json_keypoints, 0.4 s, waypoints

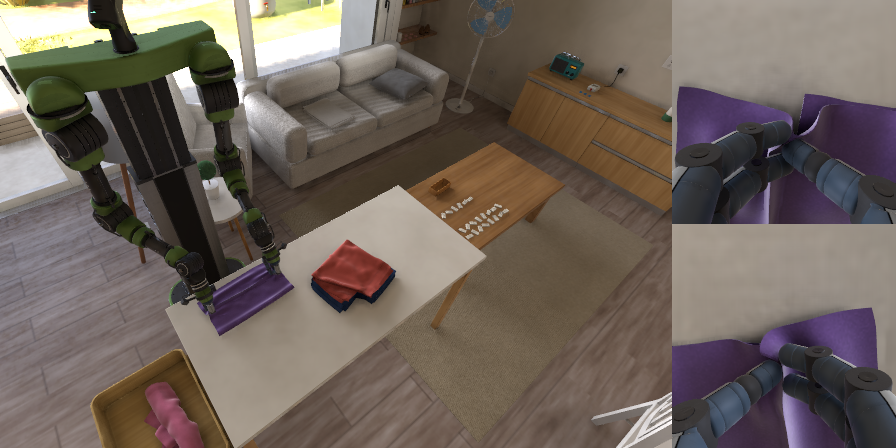R 390 -109 811, -2 0 -100, -100 4 2, 0, tips 0 -10 145, 12 5 147, -12 5 147. L 390 190 811, -1 0 -100, 100 7 -1, 0, tips 0 8 143, 12 -4 146, -12 1 144. Base. Camera 1217 -205 2140, -49 45 -75, 62 78 5
{"right": {"points": [392.6, -108.6, 930.5, 399.7, -109.1, 810.3, 379.7, -108.4, 810.8], "thumb": [0.0, -10.2, 145.1], "index": [11.5, 5.2, 147.2], "middle": [-11.5, 5.4, 146.7]}, "left": {"points": [390.6, 189.9, 930.8, 400.0, 190.9, 810.8, 380.0, 189.4, 810.9], "thumb": [0.0, 7.6, 143.2], "index": [11.5, -3.8, 145.8], "middle": [-11.5, 1.1, 144.4]}, "base": [0.0, 0.0, 0.000]}

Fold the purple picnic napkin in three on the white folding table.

{"right": {"points": [394.6, -108.6, 942.3, 402.7, -109.0, 822.1, 382.8, -108.1, 822.4], "thumb": [0.0, 5.4, 138.0], "index": [11.5, -8.1, 141.2], "middle": [-11.5, -7.1, 141.4]}, "left": {"points": [395.5, 189.9, 941.8, 404.9, 190.9, 821.8, 385.0, 189.2, 821.9], "thumb": [0.0, -3.1, 138.2], "index": [11.5, 6.4, 140.9], "middle": [-11.5, 8.0, 140.8]}, "base": [0.1, -0.2, 0.000]}
